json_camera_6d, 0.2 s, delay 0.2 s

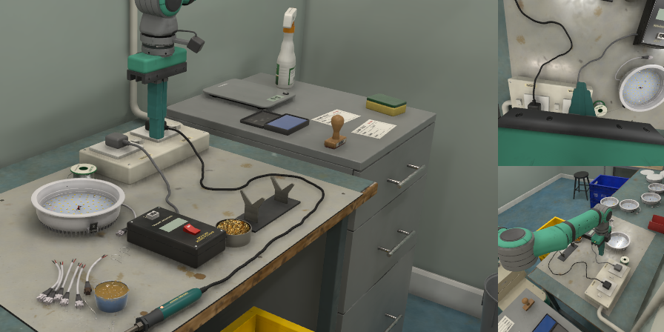R -187 -69 1580, -6 92 38, -55 29 -79, 0. Camera 663, 6 -92 -38
{"arm": {"position": [-0.187, -0.069, 1.580], "rotation": [0.834, 0.255, -0.490, -0.549, 0.287, -0.785], "gripper": 0.000}}

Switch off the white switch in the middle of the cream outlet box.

{"arm": {"position": [-0.220, -0.099, 1.664], "rotation": [0.833, 0.258, -0.489, -0.550, 0.289, -0.784], "gripper": 0.001}}
